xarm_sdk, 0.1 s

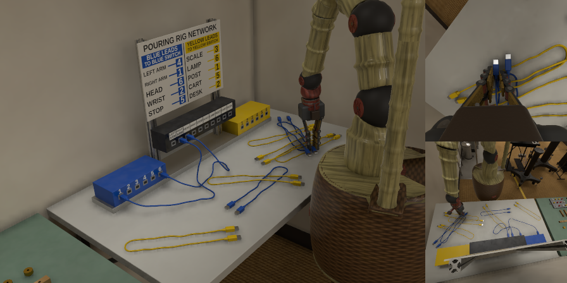R 299 -403 28, -6 -4 -100, 81 58 -7, 14. Base. Camera -66 1212 864, 40 -80 -44, -90 -42 -6
arm.set_servo_cartesian([298.8, -402.7, 27.9, -175.8, -0.2, 125.4])
arm.set_gripper_position(89)
base.move(0.0, 0.0, 0.0)

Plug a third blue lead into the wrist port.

arm.set_servo_cartesian([298.8, -402.7, 27.8, -175.8, -0.1, 125.5])
arm.set_gripper_position(51)
base.move(-0.1, 0.0, 0.0)
